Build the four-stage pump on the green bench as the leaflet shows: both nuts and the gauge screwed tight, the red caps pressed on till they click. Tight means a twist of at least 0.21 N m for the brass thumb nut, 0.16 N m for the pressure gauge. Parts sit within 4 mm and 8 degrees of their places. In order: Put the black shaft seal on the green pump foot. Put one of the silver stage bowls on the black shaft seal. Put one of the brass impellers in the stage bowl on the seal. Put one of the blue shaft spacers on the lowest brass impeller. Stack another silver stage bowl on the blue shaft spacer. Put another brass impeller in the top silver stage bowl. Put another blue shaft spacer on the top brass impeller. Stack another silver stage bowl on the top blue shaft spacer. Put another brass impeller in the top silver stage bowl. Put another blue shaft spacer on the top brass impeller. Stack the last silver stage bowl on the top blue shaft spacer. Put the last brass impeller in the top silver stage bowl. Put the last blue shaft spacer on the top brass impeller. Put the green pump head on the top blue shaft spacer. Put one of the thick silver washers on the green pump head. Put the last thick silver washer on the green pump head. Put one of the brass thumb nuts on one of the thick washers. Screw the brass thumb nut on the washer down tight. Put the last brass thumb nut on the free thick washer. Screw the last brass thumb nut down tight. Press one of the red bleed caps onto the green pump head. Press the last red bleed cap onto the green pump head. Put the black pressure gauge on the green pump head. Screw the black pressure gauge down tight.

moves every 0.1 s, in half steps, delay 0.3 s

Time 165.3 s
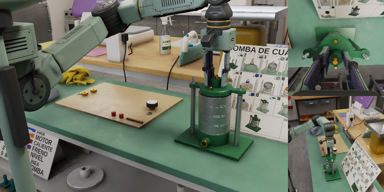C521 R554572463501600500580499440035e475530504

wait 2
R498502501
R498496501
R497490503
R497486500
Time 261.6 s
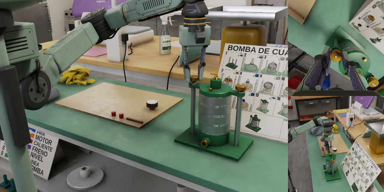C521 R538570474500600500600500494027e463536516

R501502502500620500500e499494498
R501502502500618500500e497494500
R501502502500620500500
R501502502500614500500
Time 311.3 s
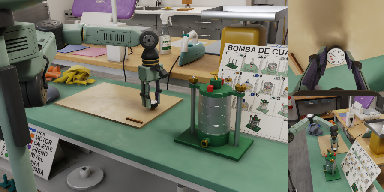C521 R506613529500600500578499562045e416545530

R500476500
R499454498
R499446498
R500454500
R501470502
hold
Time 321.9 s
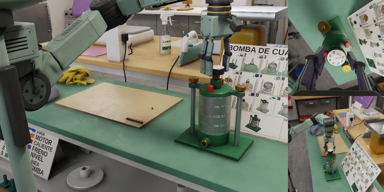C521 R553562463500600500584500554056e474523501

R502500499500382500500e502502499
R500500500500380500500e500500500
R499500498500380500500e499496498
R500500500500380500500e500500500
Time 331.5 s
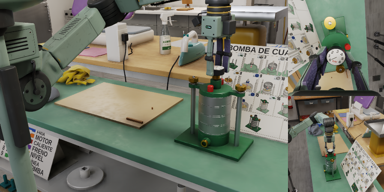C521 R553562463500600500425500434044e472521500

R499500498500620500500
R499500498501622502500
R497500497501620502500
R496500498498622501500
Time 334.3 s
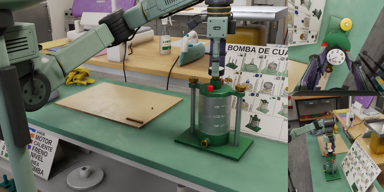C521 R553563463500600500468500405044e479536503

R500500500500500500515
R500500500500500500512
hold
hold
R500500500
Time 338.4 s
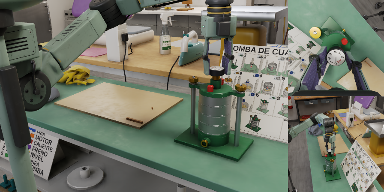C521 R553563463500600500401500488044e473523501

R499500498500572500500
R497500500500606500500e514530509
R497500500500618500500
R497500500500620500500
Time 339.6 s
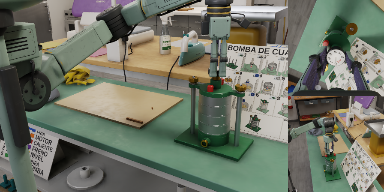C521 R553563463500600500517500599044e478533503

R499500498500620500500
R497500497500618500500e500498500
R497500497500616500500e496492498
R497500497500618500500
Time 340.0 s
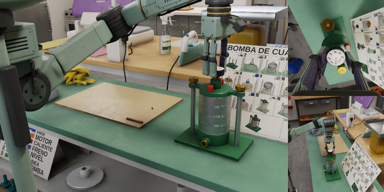C521 R553563463500600500580500561044e478533503

R497500497500618500500e503506500
R497500497500620500500e498496501
R497500497500616500500
R496500498500618500500e501506502
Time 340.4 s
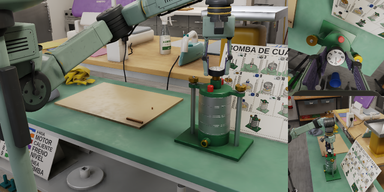C521 R553563463500600500595500467044e478533503

R496500498500618500500e496494501
R496500498500594500500
R496500498500548500500
hold
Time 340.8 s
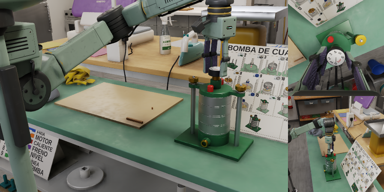C521 R553563463500600500538500407044e478533503

hold
R497498500501504502520
hold
R500500500
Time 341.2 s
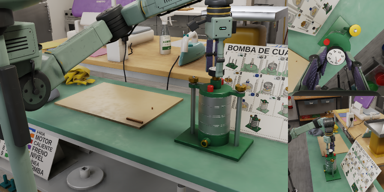C521 R553563463501600500508500400044e478533503

hold
hold
hold
hold
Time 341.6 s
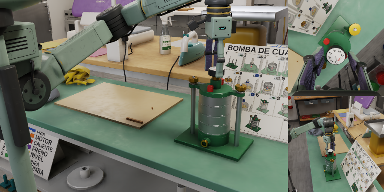C521 R553563463500600501506501400064e478533503

hold
R500478500500500500536
R499456498
R496444495
R494442490
R482442473
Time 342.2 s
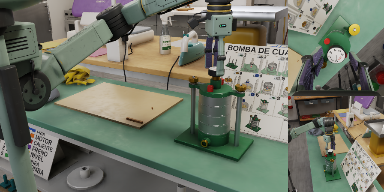C521 R553561463500600501506501400065e478532502

R470446457
R469456458500500500500
R475468466
R487482482
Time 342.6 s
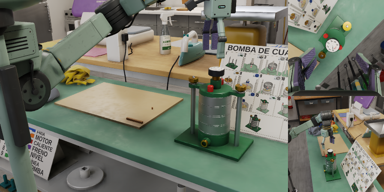C521 R550547459500600500506500400100e478526498

hold
hold
hold
hold
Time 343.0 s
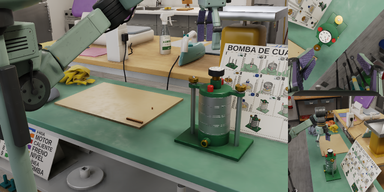C521 R546541453500600501506501400100e477521496

hold
hold
hold
hold
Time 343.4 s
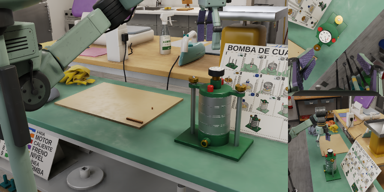C521 R546542453500600500506500400100e478522496

hold
hold
hold
hold
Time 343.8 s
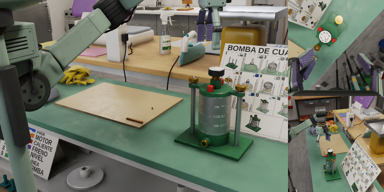C521 R546542453500600500506500400100e478522496

done
